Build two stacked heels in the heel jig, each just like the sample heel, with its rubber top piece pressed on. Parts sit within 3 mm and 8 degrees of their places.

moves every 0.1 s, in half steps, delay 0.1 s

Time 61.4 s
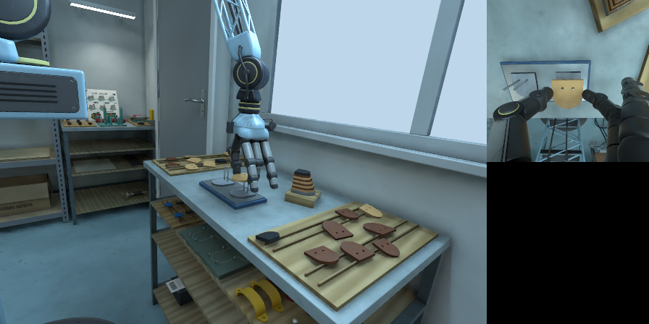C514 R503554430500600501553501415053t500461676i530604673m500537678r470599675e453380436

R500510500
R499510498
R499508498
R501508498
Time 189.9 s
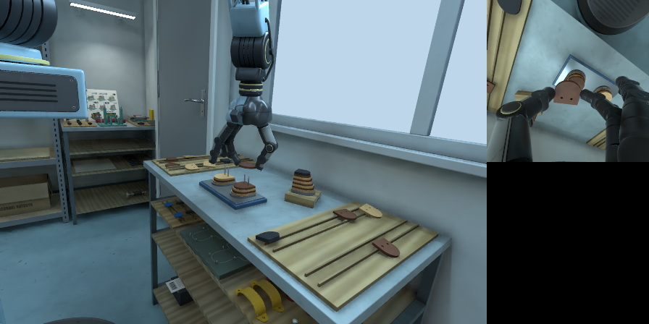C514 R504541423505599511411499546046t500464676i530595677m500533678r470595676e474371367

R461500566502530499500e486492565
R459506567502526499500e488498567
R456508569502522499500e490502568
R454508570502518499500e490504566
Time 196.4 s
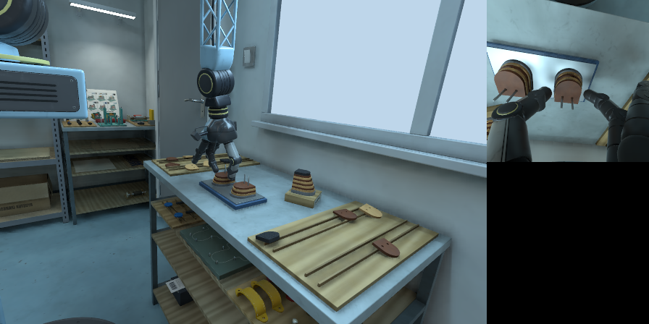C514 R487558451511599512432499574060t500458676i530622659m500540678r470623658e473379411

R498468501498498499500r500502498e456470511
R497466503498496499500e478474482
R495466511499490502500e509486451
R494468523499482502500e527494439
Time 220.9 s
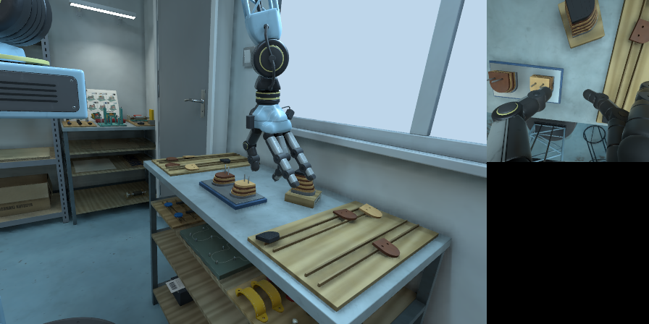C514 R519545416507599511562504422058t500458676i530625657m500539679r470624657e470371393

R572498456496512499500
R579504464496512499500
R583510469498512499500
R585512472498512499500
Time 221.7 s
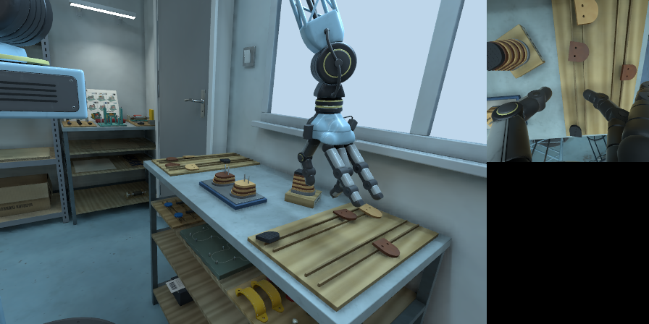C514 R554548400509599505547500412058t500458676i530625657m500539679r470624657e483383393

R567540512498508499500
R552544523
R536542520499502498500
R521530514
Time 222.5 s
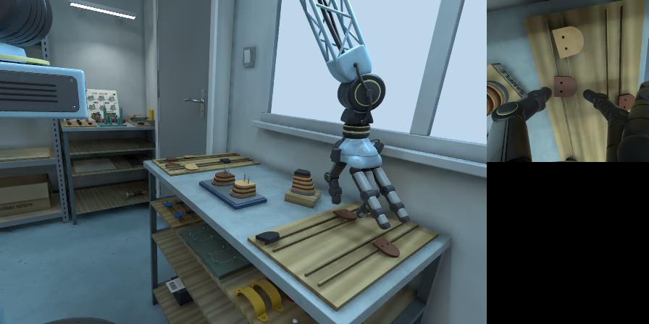C514 R572561403510599503540499409058t500458676i530625657m500539679r470624657e495400398

hold
R500502500
R499506504
R498508506500498500500
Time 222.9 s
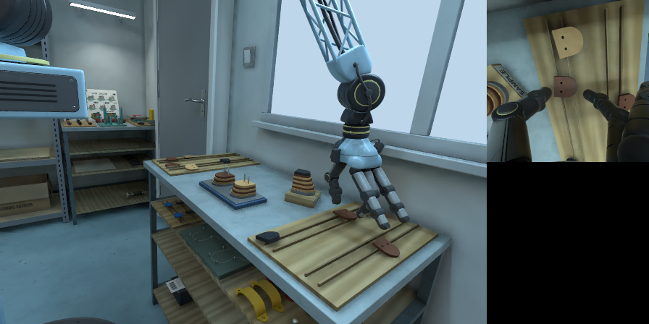C514 R572561403510599503540499408058t500458676i530625657m500539679r470624657e495400398

R499510504
R499510502
R501510502502498501500
R501508504
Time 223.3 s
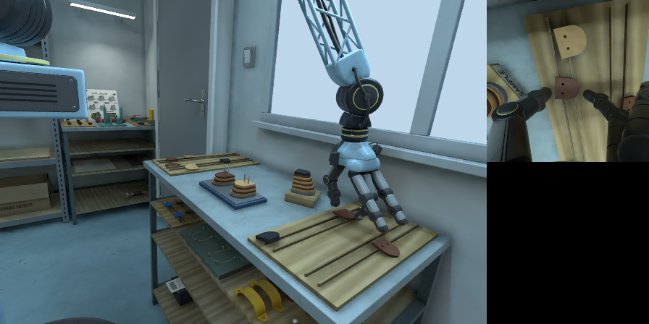C514 R572563404510599503541499409058t500458676i530625657m500539679r470624657e496402398

R501510502
R499512502
R499512502
R500510500
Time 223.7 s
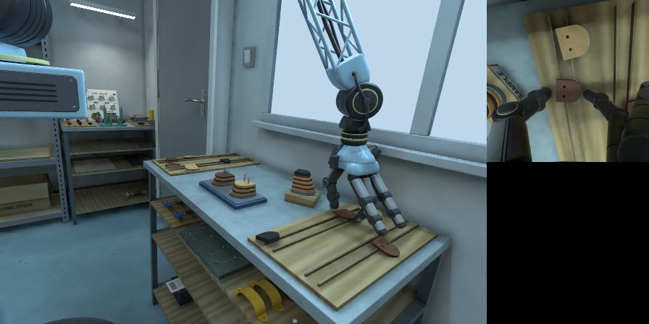C514 R572566405509599504542500409058t500458676i530625657m500539679r470624657e497403398

R502506501
R500500500
Rm500501500
hold
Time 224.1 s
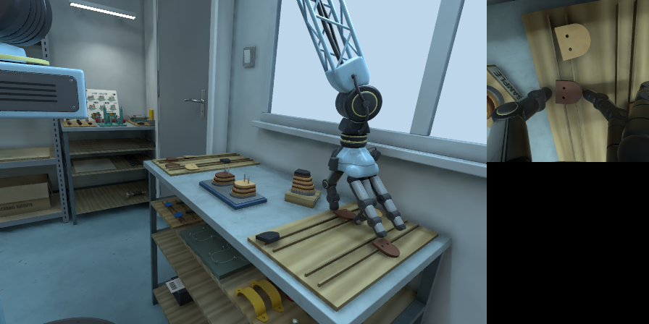C514 R572566405510599504542500409058t500458676i530625657m500539678r470624657e497404398

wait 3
Rt500502500m500498500
Rt500505500m500495500
hold
Rt500505500m500495500
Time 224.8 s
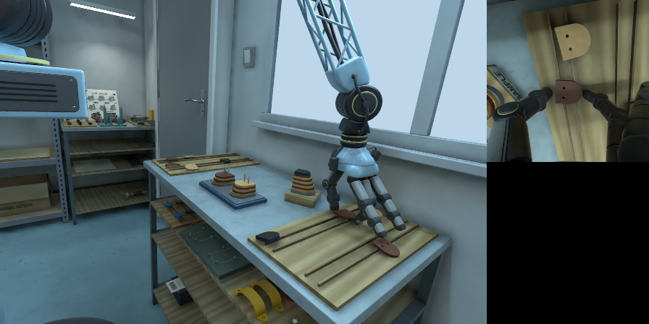C514 R572567405509599504542500409054t500460676i530625657m500537678r470624657e498404398

Rt500505500m500495500
Rt500505500m500495500
Rt500502499m500497499
Rt500504499i500497502m500492498r500498502
Rt500506498i500492507m500488497r500493506
Rm500489498r500490508
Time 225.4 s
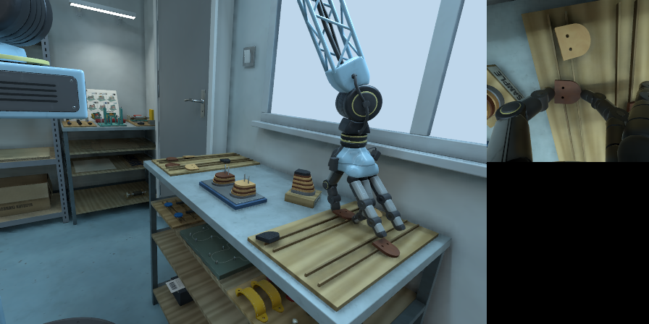C514 R572567405509599504542500409047t500464676i530623659m500534678r470623658e498404398

Rt500507499i500492506r500491507
Ri500492506r500492506
Ri500492506r500492505
R500496500i500492505r500492505
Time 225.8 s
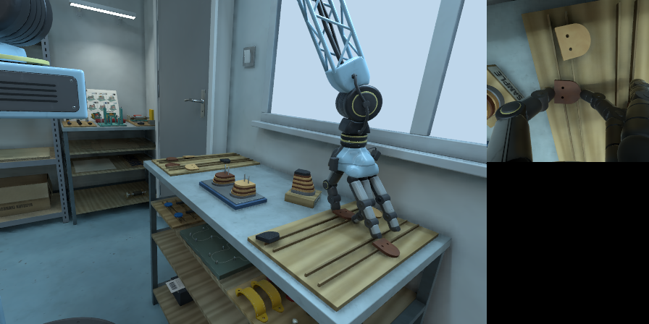C514 R572567405509599504542500409046t500464676i530613666m500533678r470613667e498404398

R497488497i500493505r500492505
R493478496500502500500i500496502r500492505
R483466493500506500500i500496502r500493504
R472454490500512500500i500500499m500489497
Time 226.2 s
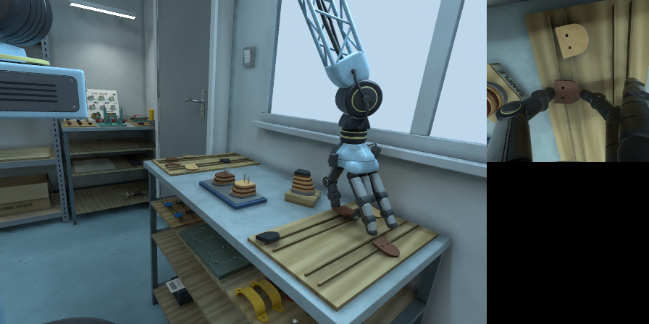C514 R571563405510599504541500409046t500464676i530606672m500533678r470603673e496402397

R457446484498522499500
R445444481498532501500r500498501
R439452487499536502500
R438464498499536502500
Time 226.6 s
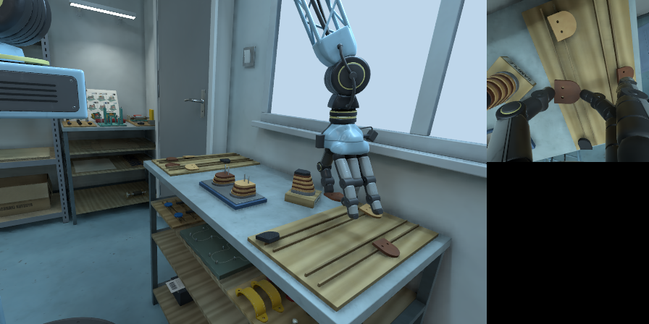C514 R561552401511599502523499403046t500464676i530601675m500533678r470599675e488391400

R437476510498536501500
R437482518498536501500
R436486522499536502500
R438488522499536502500
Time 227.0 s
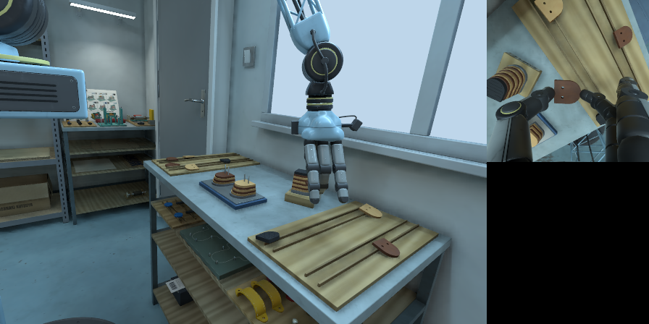C514 R547546403510599499495499400046t500464676i530601674m500533678r470599675e477382407

R440490523497536503500
R441488525497536503500
R441490525499536502500
R441492527499536502500
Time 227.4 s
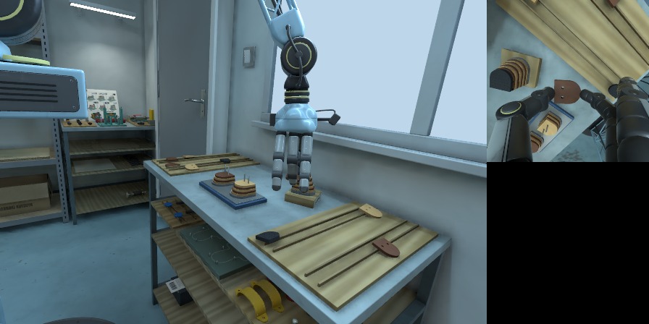C514 R534544408508600496467499405046t500464676i530601674m500533678r470598675e467378417

R438498537498536501500
R437502549498536501500
R435506557499536502500
R436506559499536502500
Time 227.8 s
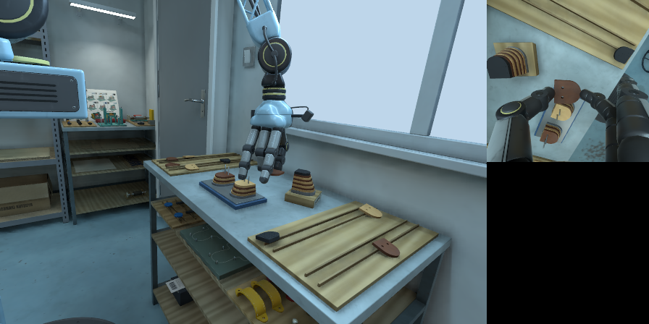C514 R520544417506600493442498418046t500464676i530601674m500533678r470598675e456377429

R433508556499534502500
R436510553499532502500
R450518538499526502500e471512536
R468524526499516502500
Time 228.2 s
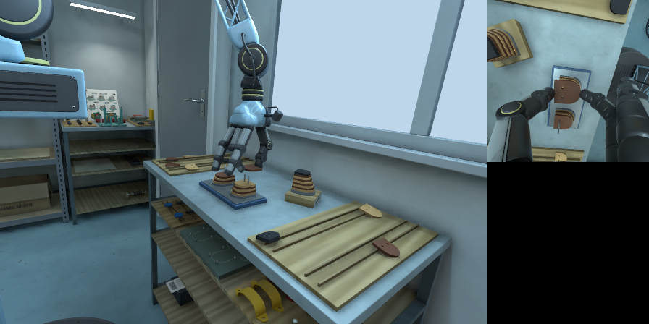C514 R506546429503600492423497436046t500464676i530601674m500533678r470598675e444378441

R484524514499508502500
R495518505
hold
hold
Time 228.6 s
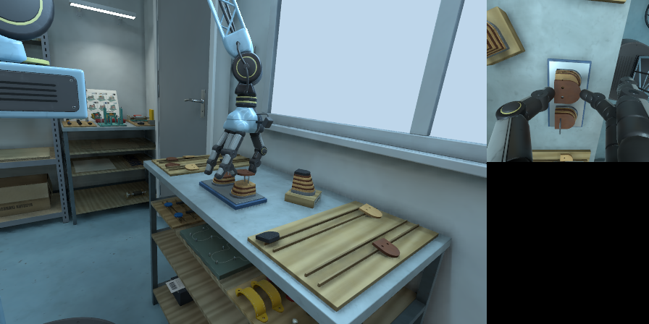C514 R503550431502600491420496440046t500464676i530601674m500533678r470598675e444381445

hold
hold
R502502501502500499500
R502502499503500497500
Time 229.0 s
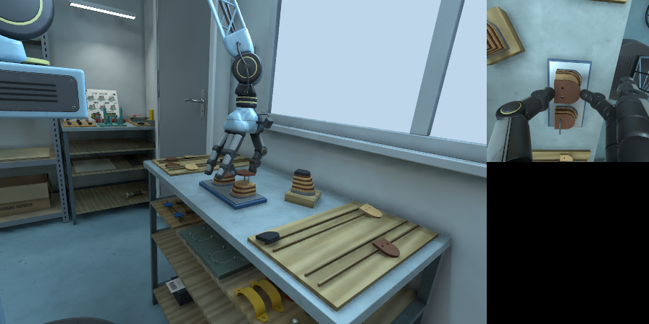C514 R503550432502600491420497440046t500464676i530601674m500533678r470598675e444381445

R503502497501502496500
R501502496501502496500
R501502498
hold
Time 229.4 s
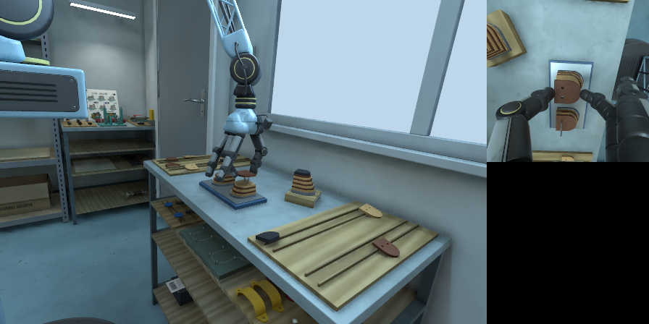C514 R503551431505600493419500441046t500464676i530601674m500533678r470598675e445380443

hold
hold
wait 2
R500502500
R502502499
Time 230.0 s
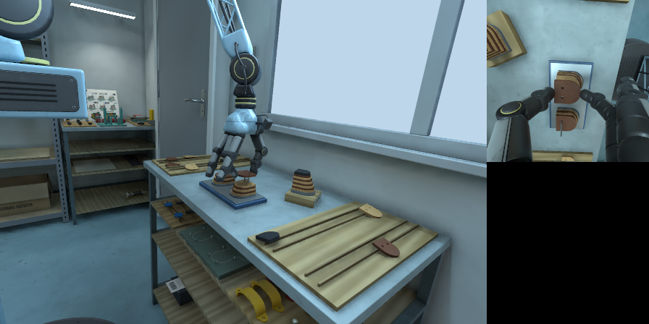C514 R503551431505600493419500441046t500464676i530601674m500533678r470598675e445380443

R502502499
R502502501
R499502502
R500502500
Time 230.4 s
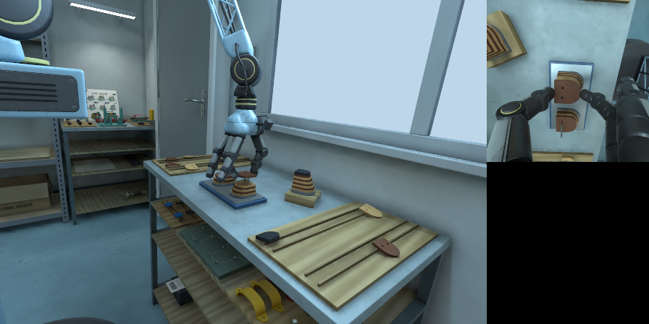C514 R504551431505600493419500441046t500464676i530601674m500533678r470598675e446381443

R500504500
R500506500
R501508498t500508498m500490498r500499500
R501508498
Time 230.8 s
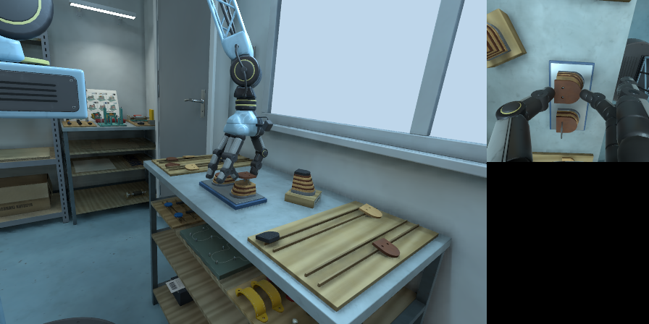C514 R504552431505600493419500441046t500464676i530601674m500533678r470598675e447381443

R502508499
R502508501r500497501
R500510500
R500510500
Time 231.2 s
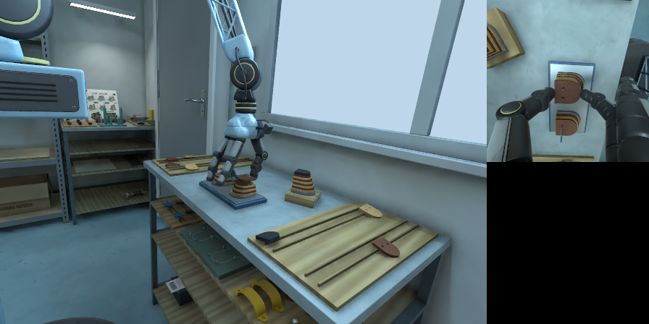C514 R504554431505600493419500441046t500464676i530601674m500533678r470597675e448382443

R500508500
R500508500
R500508500
hold
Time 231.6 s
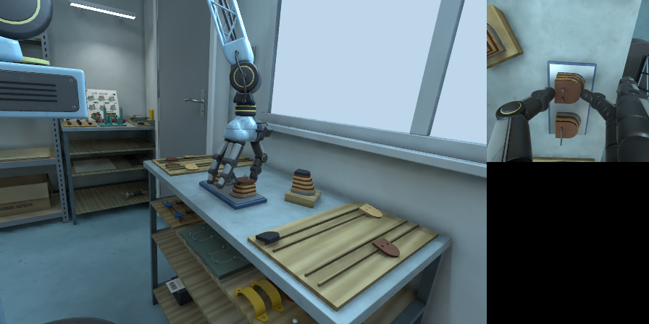C514 R504556431505600493419500441046t500464676i530601674m500533678r470595676e450383443

R500502500
R500504500
hold
R500502500m500490498
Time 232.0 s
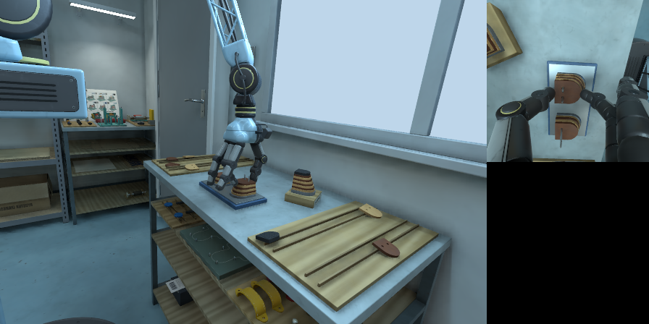C514 R504557431505600493419500441043t500466675i530601674m500532678r470595676e450384444

R500502500t500505499m500491498
hold
hold
Rt500502500i500508495m500494499r500502499
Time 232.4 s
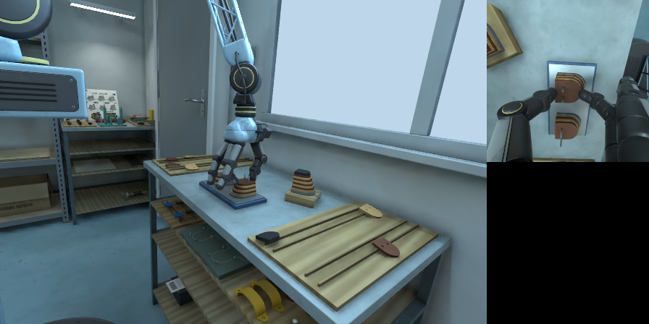C514 R504556431505600493419500441037t500469674i530601674m500529677r470595676e450384444

Ri500510494r500505498
Rt500502501m500494500
Rt500503500i500505497m500492499r500502499
Ri500500499r500498501
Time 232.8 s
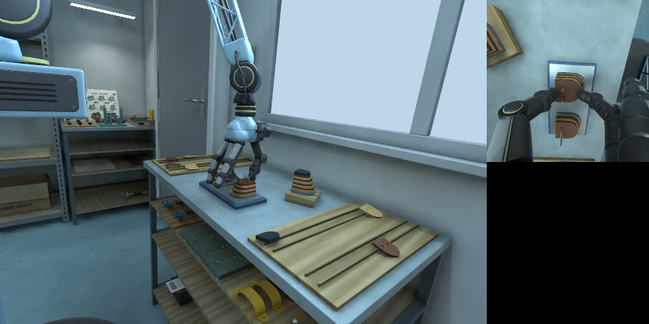C514 R504556431505600493419500441033t500471674i530609670m500527676r470598675e450383443

Rt500503500i500498501m500492499r500497501
Rr500497501
Rt500496502i500511492m500503501r500513492
Rt500499502i500521484m500503501r500529481
